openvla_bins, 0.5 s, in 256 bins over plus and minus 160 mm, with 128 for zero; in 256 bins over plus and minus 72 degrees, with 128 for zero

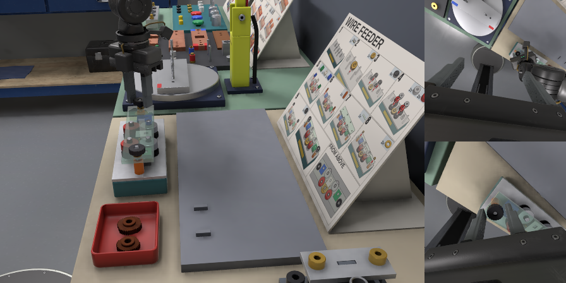R -160 -93 1039, 2 88 47, 83 25 -50, 36. L -174 -470 1016, 2 88 47, 38 43 -82, 110. Camera 504, -2 -88 -47

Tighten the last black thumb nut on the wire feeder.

128 128 128 128 128 128 59 128 128 128 128 128 128 255
